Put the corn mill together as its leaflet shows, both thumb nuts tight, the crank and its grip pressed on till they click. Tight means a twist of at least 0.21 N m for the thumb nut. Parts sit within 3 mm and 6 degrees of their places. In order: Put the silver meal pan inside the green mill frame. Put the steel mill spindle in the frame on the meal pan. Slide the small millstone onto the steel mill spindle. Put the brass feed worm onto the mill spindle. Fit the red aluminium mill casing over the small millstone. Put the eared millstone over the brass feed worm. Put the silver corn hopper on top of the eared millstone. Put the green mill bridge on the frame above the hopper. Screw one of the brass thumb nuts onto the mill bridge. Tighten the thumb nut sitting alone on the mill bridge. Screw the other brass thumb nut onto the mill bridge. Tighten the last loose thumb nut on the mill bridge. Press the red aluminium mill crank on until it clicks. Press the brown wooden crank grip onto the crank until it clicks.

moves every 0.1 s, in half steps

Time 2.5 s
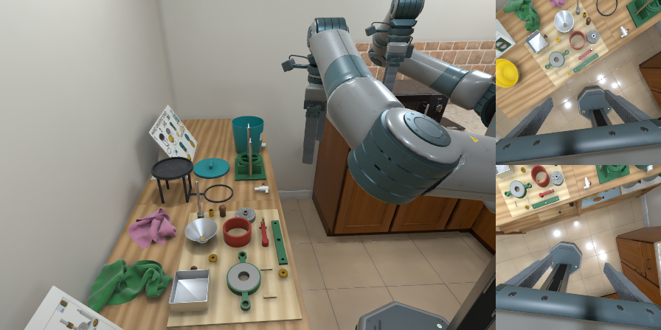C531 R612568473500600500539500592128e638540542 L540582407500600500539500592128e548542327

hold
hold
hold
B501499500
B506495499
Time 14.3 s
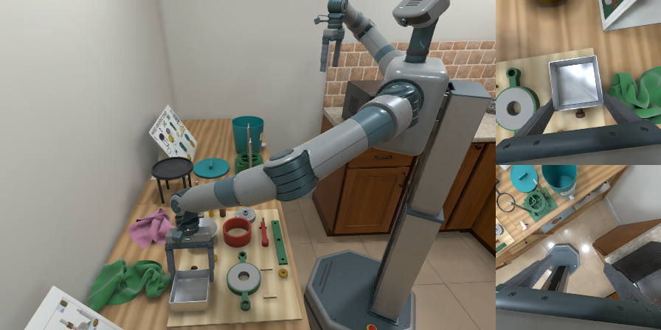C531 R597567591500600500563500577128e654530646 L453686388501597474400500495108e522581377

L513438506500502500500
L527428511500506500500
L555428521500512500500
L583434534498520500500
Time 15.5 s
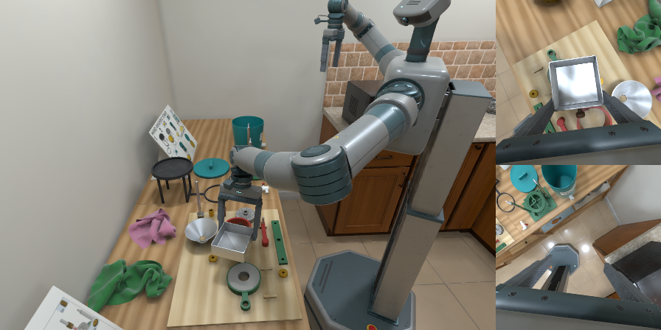C531 R597567591500600500563500577128e654529646 L490664417490596475406499533108e534571362

L573494630500530498500
L571496630500530498500
L569496629500530498500
L567496631500530500500
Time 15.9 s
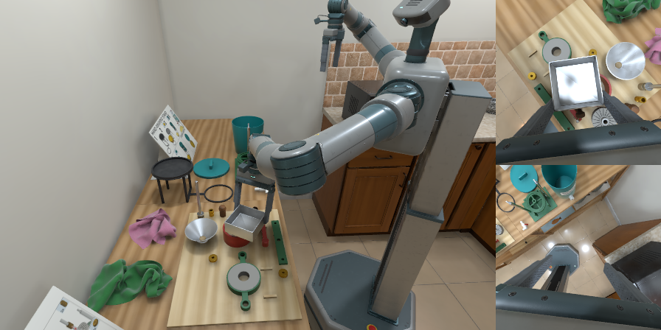C531 R597567591500600500563500577128e654530646 L501664438487596477412500548108e525573372

L567498631500530500500e427520605
L565500631500530500500e428518616
L567502631500530500500e430520624
L567502629500530500500e435524631
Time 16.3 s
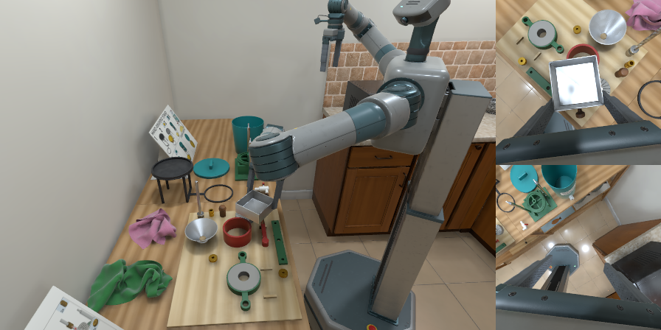C531 R597567591500600500563500577128e654529646 L511664459483596479422500562108e513576389

L570500627500530500500e442524638
L572496626500530500500e449524644
L572496628500530498500e457522649
L571498630500532498500e466524654
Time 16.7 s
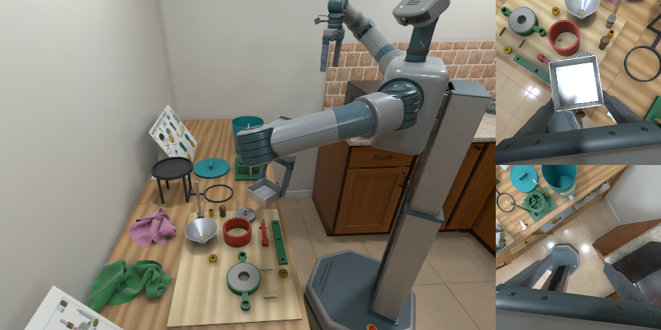C531 R597567591500600500563500577128e654529646 L522665480480596482433500575108e505580412

L569500629500530500500e473522658
L567500629502530500500e486520658
L568498627502530500500
L568496627502530500500
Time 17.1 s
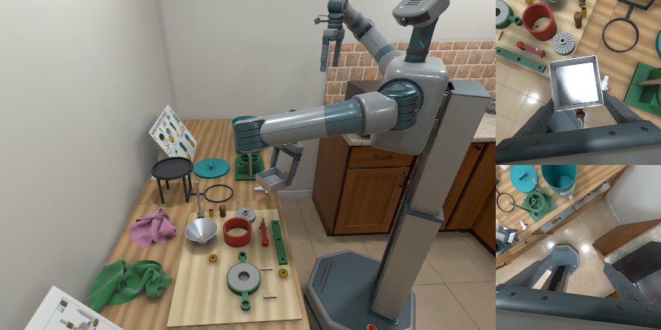C531 R597567592500600500563500577128e654529646 L533665501478596486447500585108e502584438

L570496627500530500500
L570498625500532500500
L566498627500532500500
L557500629502532500500
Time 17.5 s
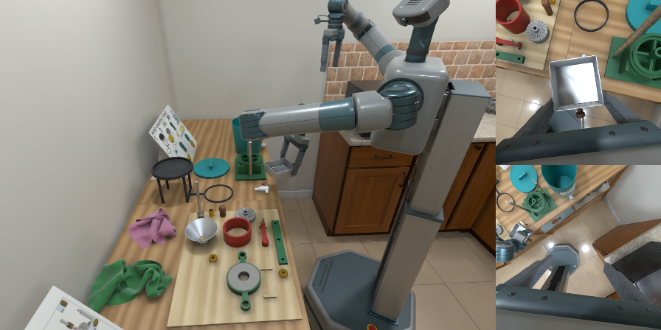C531 R597567592500600500563500577128e654529646 L544665522476596489463501593108e505586463

L546508636502532500500
L532516637502532500500
L513524638502532500500
L495530637502530500500
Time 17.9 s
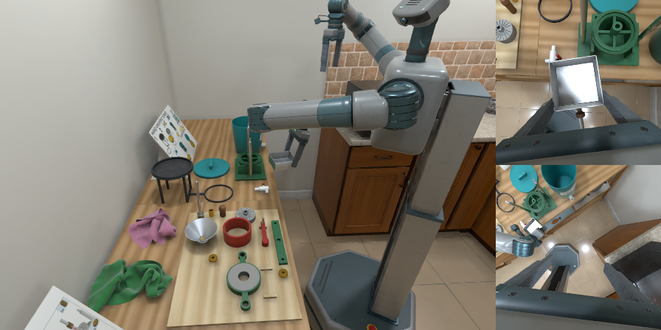C531 R597567592500600500563500577128e654529646 L549668545475597494480501598108e511587483

L482536633502530500500
L475544622504528501500
L474554593504522501500
L474562560
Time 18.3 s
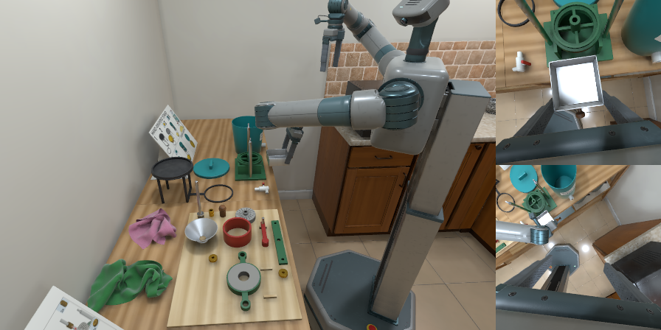C531 R597567592500600500563500577128e654529646 L545676564474597498494501600108e518590495

L477560531
L478550509502504502500
L486530500
L492514497
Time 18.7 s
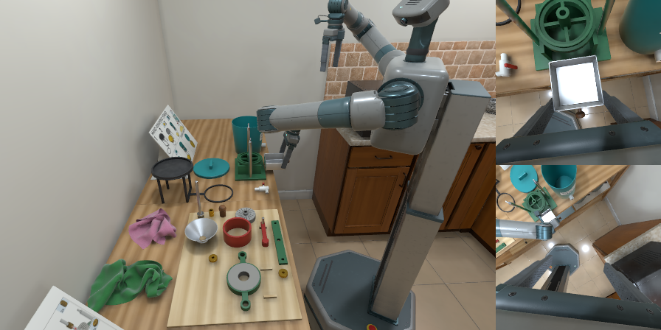C531 R597567592500600500563500577128e654529646 L542684567474597499497500600108e520594496

hold
hold
hold
L501498496
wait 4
L499498496
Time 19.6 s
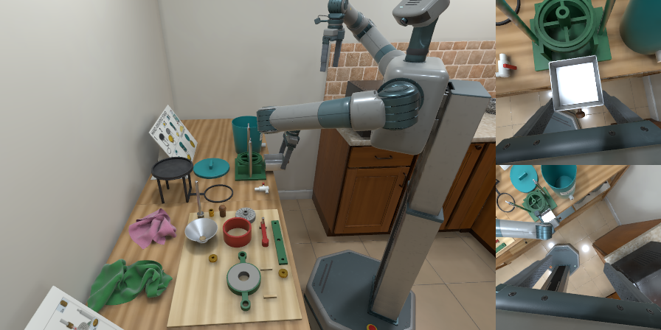C531 R597567592500600500563500577128e654529646 L542684567474596499497500600108e520595496

L499498494
hold
hold
hold
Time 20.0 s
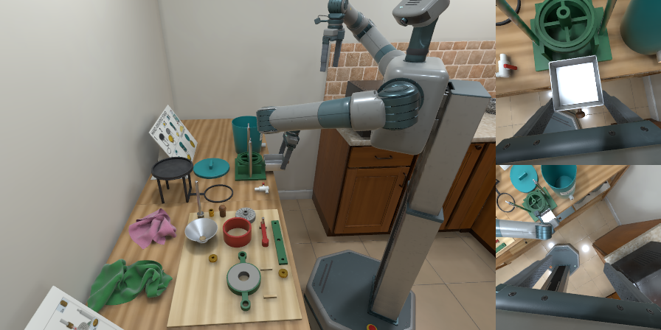C531 R597567592500600500563500577128e654529646 L542684566474596499497500600108e520595495

hold
L487498496502498498500
L469500493
L449502491
L436500493502500498500
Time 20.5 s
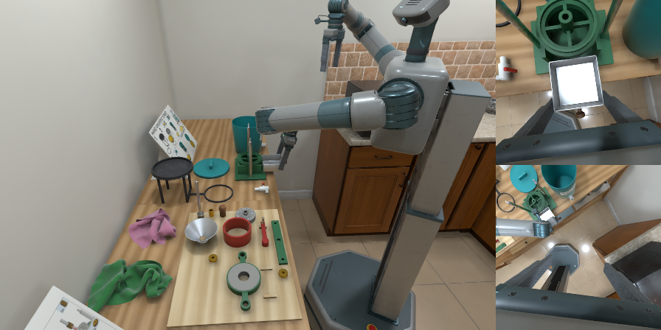C531 R597567592500600500563500577128e654529646 L538685566475597500496499600108e519594493

L430498494
L426498496
L428498494
R503498496 L434498495
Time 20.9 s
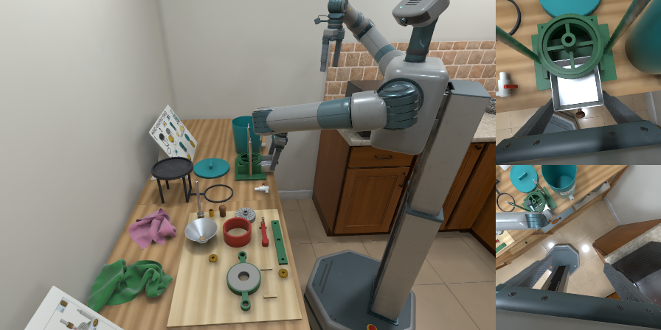C531 R597567592500600500563500577128e654529646 L526685565475597500496499600108e516593489

L444500495
L456500495
L472500495502500502500
L487500496502500500514
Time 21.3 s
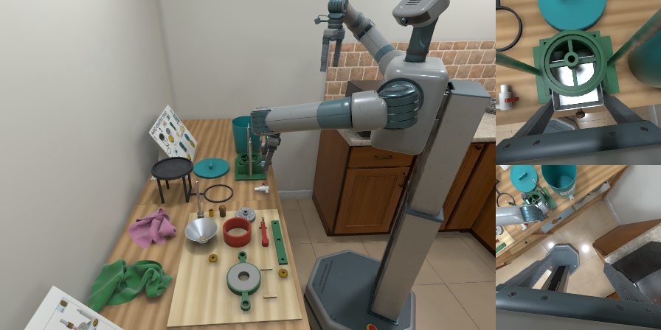C531 R597567592500600500563500577128e654529646 L518685565475597500496499600108e514592487

L496500497500500500511
hold
L501498496500500500500
L503498496
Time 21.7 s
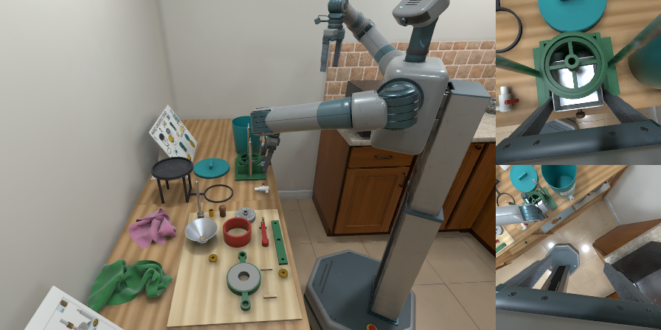C531 R597567592500600500563500577128e654529646 L517686565475597500496499600119e514592486

L513498496501500496500
L527498498501500492500
L543500499500500488500
L551502498500500486500
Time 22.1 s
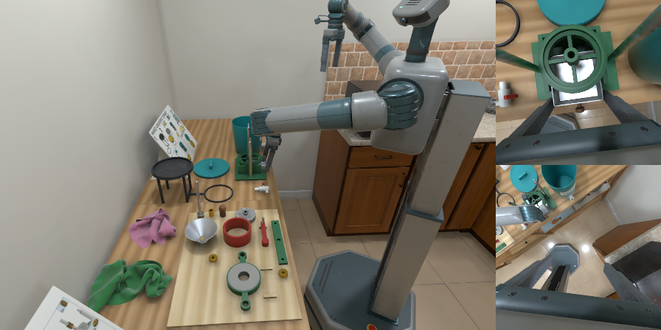C531 R597567592500600500563500577128e654529646 L522686565479598500496499600119e514593486

L551504498498500486500
L543502499500500488500
L529500499
hold
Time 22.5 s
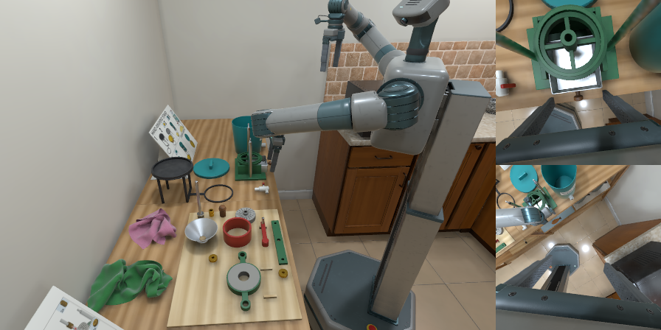C531 R597567592500600500563500577128e654529646 L528686565485599500496500600119e515594487

L507498497500500498500
hold
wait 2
L500498498500500500460
L500498498500500500460
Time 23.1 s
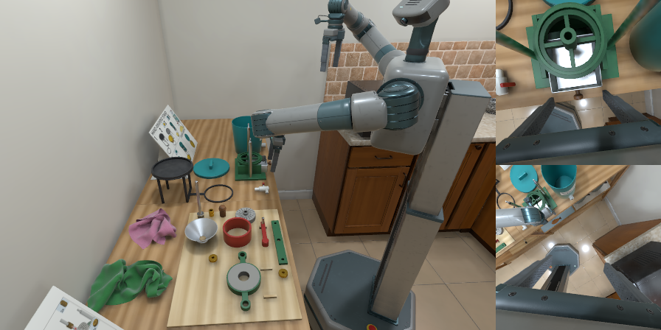C531 R597567592500600500563500577128e654529646 L528686565486599500496500600119e515595487

L500498498500500500460
L501498496500500500481
hold
hold
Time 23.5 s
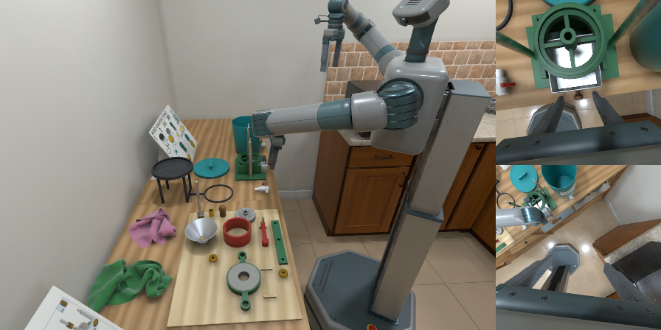C531 R597567592500600500563500577128e654529646 L528687565486599500496500600070e515595487

L494498497500500502500
L482498497499502504500
L470500497501502506500
L462500496501502508500
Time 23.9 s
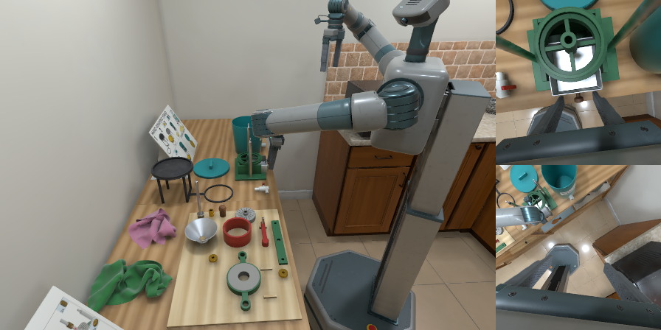C531 R597567592500600500563500577128e654529646 L526687565484599500497500600070e515594487

L458500495500500510500
L458500495498500510500
L460500495498500510500
L462500496498500510500
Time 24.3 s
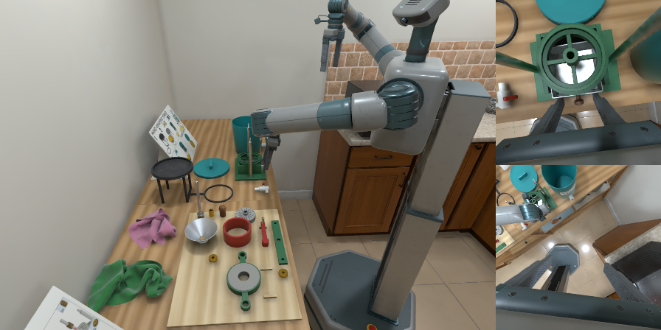C531 R597567592500600500563500577128e654529646 L519687564479598499497500600070e515593486

L470498497
hold
hold
L499498496502500502500
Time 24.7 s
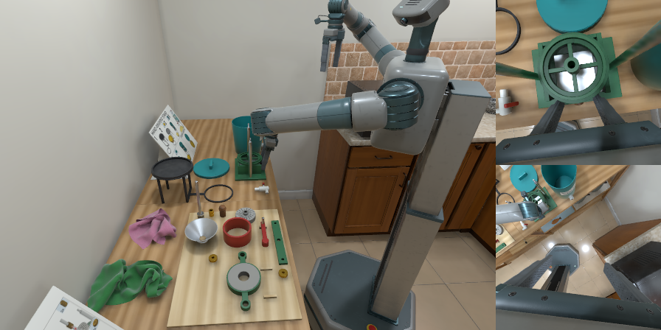C531 R597567592500600500563500577128e654529646 L516687564477597499497501600070e515593487

hold
hold
L498498498
hold
L500496498
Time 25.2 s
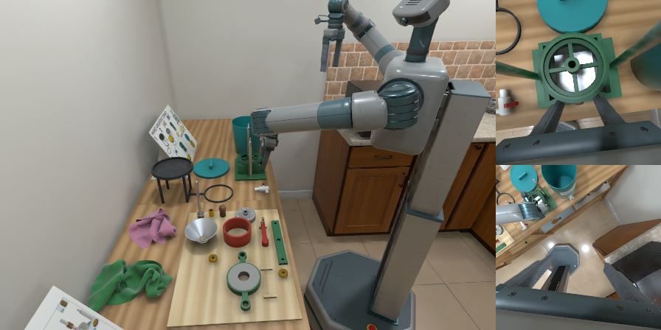C531 R597567592500600500563500577128e654529646 L516687564476597499497500600070e514593486

L508484499
L518470499
L536456494500498502500
L551450486500496502500
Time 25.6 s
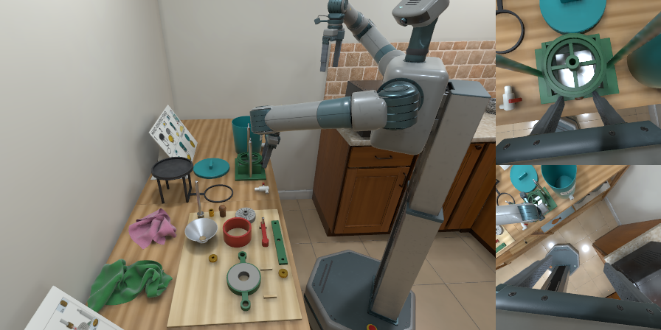C531 R597567592500600500563500577128e654529646 L519682564475597499496500600070e514591487

L569454465499492504500
L579462440499490506500
L566466410499486508500
L541468387499484508500
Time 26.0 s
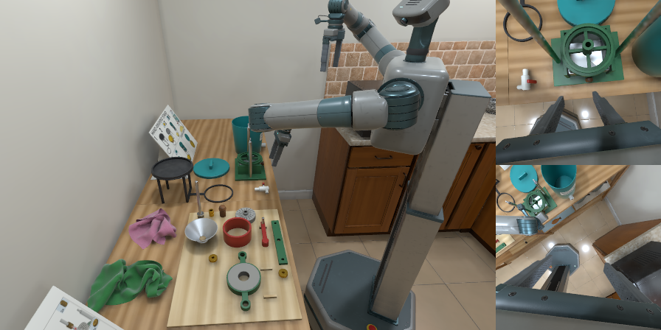C531 R598567592500600500563500577128e654529646 L530676555472596498490500600070e512588484

L501470376499482508500
L465472372497484508472
L440472374497484508500
L430474377497484508500
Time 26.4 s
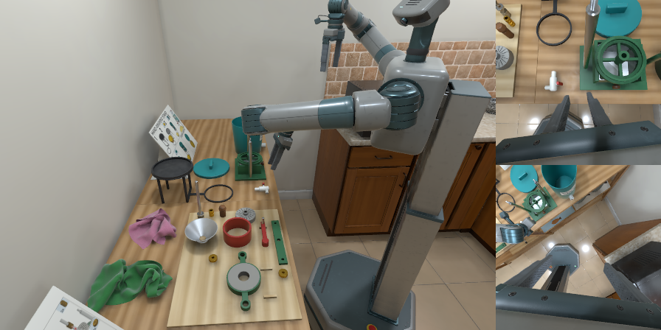C531 R597567591500600500563500577128e654529646 L525672535468595494481499598042e506585470

L427474378497484508500
L427476378497484508500
L423474379497484508500
L419474381497484508500
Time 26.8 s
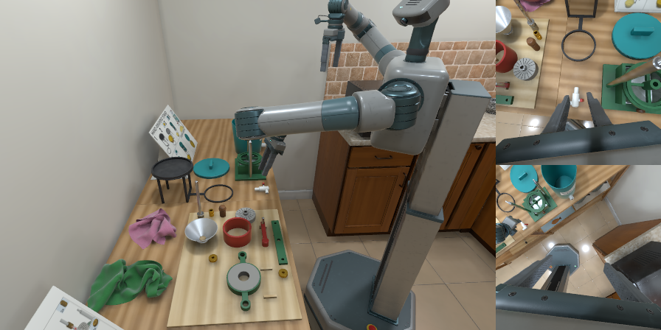C531 R597567592500600500563500577128e655529646 L512668516465593490473500596042e502580451

L416476386497484508500
L413478390497486508500
L408478395497484508500e503468401
L404478399497484508500
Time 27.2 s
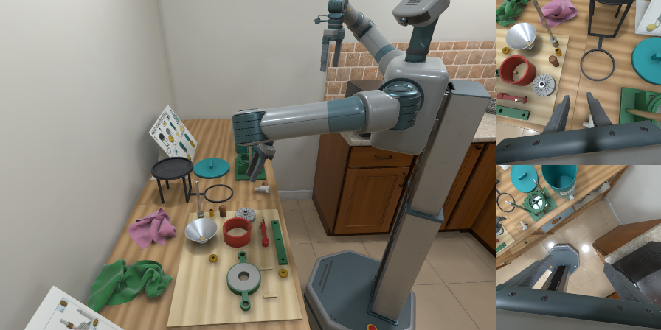C531 R597567591500600500563500577128e655529646 L497664498462591486465500594042e501576433

L399476402497484508500
L396472405497486508500
L396470409497486508500
L393472413494484509500
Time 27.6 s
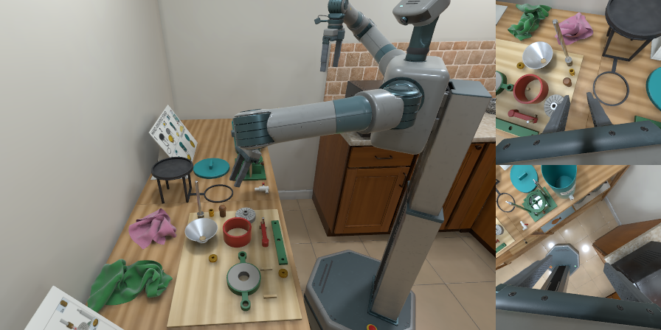C531 R597567591500600500563500577128e655529646 L480660483460590481457500590042e503571418

L392474419494484509500
L391474423496486510500
L397476428497486508500
L406480433497488508500
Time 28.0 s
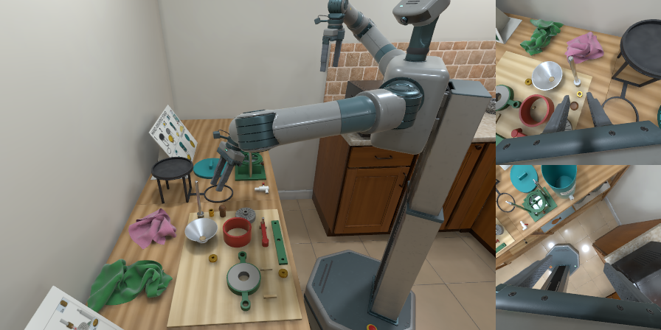C531 R597567591500600500563500577128e655529646 L463657471458587475449500586042e505568409

L427492449
L449504463499494504500e501498496
L473508479
L487506492
